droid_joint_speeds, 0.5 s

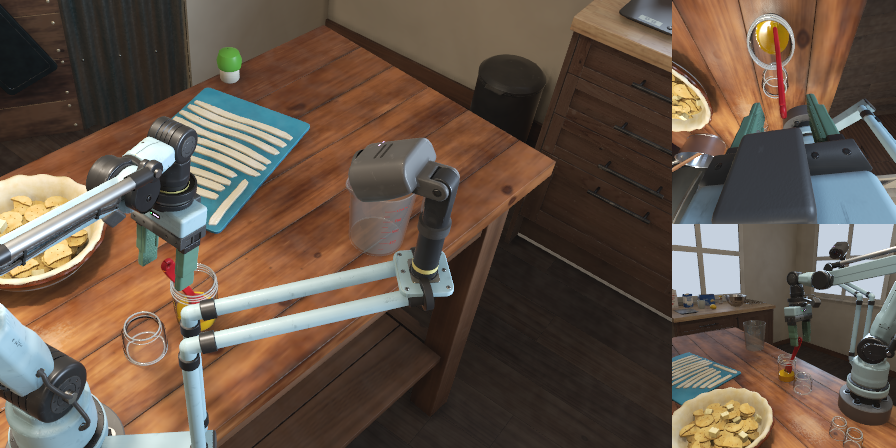R joints 35 -15 104 1 100 8, 200 -135 178, -12 11 -99, -68 -73 0, 62. Camera -540 -240 1013, 69 -13 -71, -11 -99 7

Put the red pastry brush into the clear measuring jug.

[0.00, 0.01, 0.08, 0.00, 0.00, 0.02, 0.77]
